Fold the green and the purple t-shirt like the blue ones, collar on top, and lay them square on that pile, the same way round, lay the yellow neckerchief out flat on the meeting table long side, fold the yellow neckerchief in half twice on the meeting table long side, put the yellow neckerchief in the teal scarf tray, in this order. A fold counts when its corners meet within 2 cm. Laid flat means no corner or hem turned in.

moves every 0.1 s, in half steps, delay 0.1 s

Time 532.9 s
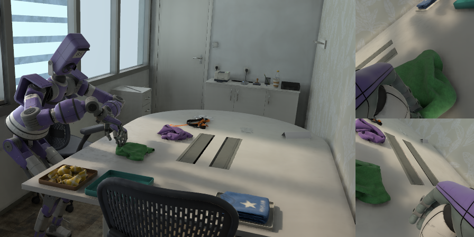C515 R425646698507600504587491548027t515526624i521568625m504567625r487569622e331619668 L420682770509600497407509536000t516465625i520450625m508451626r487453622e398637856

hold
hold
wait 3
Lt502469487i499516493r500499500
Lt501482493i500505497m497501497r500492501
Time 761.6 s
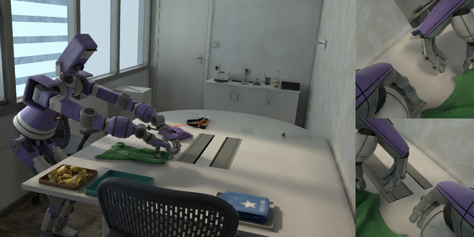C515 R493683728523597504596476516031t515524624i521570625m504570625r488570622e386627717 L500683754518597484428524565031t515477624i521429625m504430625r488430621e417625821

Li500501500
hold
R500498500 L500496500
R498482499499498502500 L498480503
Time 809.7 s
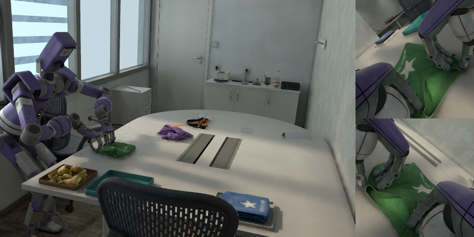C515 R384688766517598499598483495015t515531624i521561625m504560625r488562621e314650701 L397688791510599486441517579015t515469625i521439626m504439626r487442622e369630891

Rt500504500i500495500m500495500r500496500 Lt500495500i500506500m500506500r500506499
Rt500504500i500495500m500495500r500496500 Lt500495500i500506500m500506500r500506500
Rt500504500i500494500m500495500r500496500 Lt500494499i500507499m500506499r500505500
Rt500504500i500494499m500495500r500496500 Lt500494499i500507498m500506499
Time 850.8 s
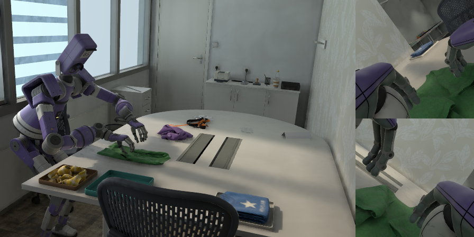C515 R438682747552584488582446481031t515524624i521570625m504570625r488571622e342662701 L449675777529591470437542565030t515476625i521431626m504430626r488430622e398638880

R514508498500504497500 L502502501498500499500
R513502495e512496501 L501500498498500499500
R513500495e511494498
R511500495e506496499
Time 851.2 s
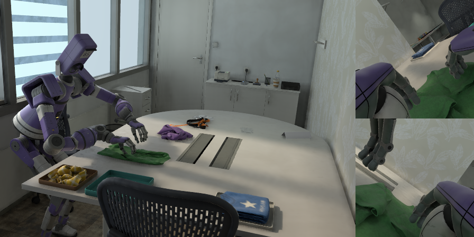C515 R441685746555582484579443477031t515524624i521570625m504570625r488571622e343663703 L450675777530590468438544565030t515476625i521431626m504430626r488430622e397638880

Re502498501
hold
hold
hold
R504502498t500502500i500498500m500498500r500498500
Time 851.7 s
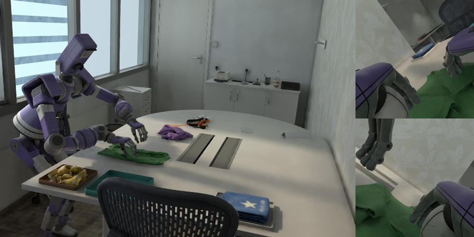C515 R442685746555582484579443477031t515524624i521570625m504570625r488571622e344663703 L449675777531590468438544565030t515476625i521431626m504430626r488430622e397638880

R508502496t500504500i500496500m500495500r500495500
R508502496t500504500i500496500r500495500
R507504497t500504500i500496500m500495500r500495500
R504504498t500503500i500496500m500495500r500495500
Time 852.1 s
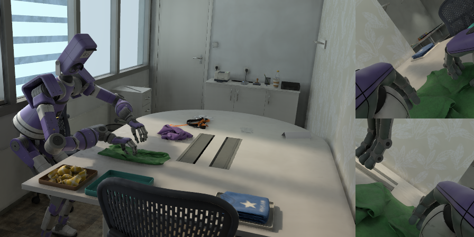C515 R443686745555582484579443477023t515527624i521566625m504565625r488566622e344662703 L449675777530590468438544565030t515476625i521431626m504430626r488430622e397638880

R504502498t500503500i500496500m500495500r500495500
Rt500503500i500495500m500495500r500495500
Rt500503500i500495500m500495500r500495500
Rt500504500i500495500m500495500r500495500
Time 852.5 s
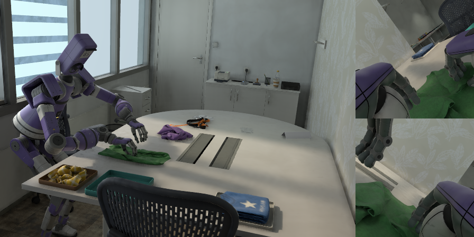C515 R444686745555582484579443477014t515531624i521560625m504559625r488559622e345662703 L449675777530590468438544565030t515476625i521431626m504430626r488430622e397638880

Rt500504500i500495500m500495500r500495500
Rt500504500i500495500m500495500r500495500
Rt500504500i500495500m500495500r500495500
Rt500504500i500494500m500495500r500494500
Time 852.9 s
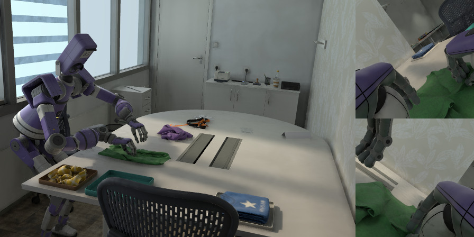C515 R444686745555582484579443477003t515536624i521554626m504553625r488553622e345662703 L449675777530590468438544565030t515476625i521431626m504430626r488430622e397638880

Rt500504500i500494499m500495500r500495500
Rt500505500i500495499m500496500
Rt500506500
Rt500507500
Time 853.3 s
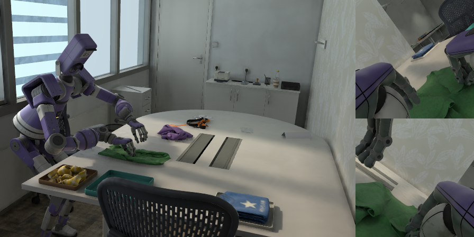C515 R444686745555582484579443477000t515538625i521550626m504548626r488548622e345662703 L449675777530590468438544565030t515476625i521431626m504430626r488430622e397638880

R500496500t500506499m500498499
R500490500500498503500t501514495i499492497m500495497
R500482497500496503500t502523491i498487495m501493496
R501478496502496504500t503526488i498485493m501492495
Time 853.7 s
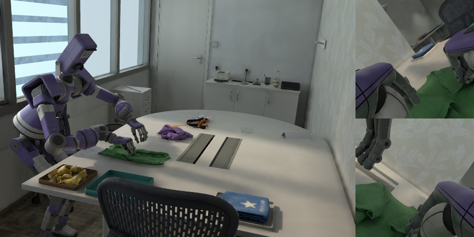C515 R444685745554583485580444478000t515540625i522549625m504548626r488547622e345662703 L449675777530590468438544565030t515476625i521431626m504430626r488430622e397638880

R503474495501494506500
R502472497501492508500
R502474494500490510500
R503472492501488508500i500484493e512470472
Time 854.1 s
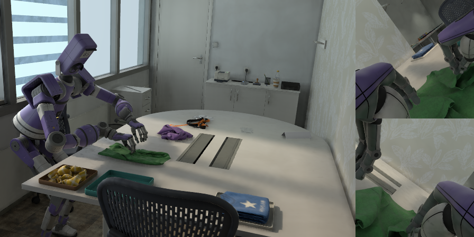C515 R444679744551586489584448482000t513544624i519550625m504548626r488547622e346659700 L449675777530590468438544565030t515476625i521431626m504430626r488430622e397638880

R502476494501488508500
R501480496503492507500t504521491
R500486497502496504500
hold
